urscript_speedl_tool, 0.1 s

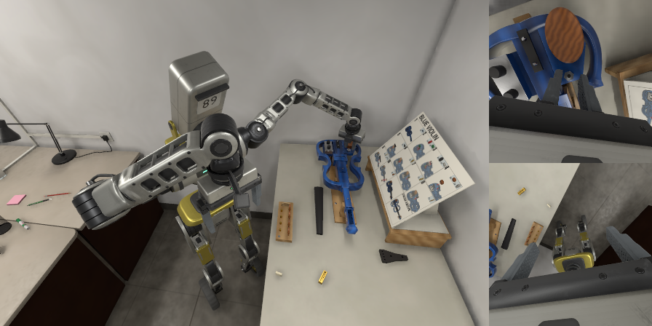R -62 436 329, 0 100 0, -83 0 -56, 110. L 477 805 989, 16 97 20, 76 1 -65, 27. Base. Camera 931, -6 66 75, 100 9 0

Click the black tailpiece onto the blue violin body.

speedl(in_tool([0.000, 0.000, 0.000, 0.00, 0.00, 0.00]), a=5) # right
rq_move(0) # right
speedl(in_tool([-0.010, 0.079, -0.140, -0.01, -0.11, 1.08]), a=5) # left
rq_move(100) # left
set_base([0.000, 0.000, 0.00])
